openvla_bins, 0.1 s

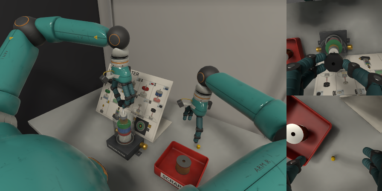R 201 133 658, -8 84 54, -3 -54 84, 110, tips 0 -64 145, 12 63 147, -12 63 146. L -80 23 612, -1 87 49, -71 -35 61, 28, tips 0 22 145, 12 -23 146, -12 -22 146. Base. Camera 563, 0 -87 -50

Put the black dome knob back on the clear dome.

139 133 130 126 125 121 223 128 128 128 128 128 128 128 128 128 128 128 128 128 128 128 26 128 128 128 128 128 128 128 128 128 128 128 128
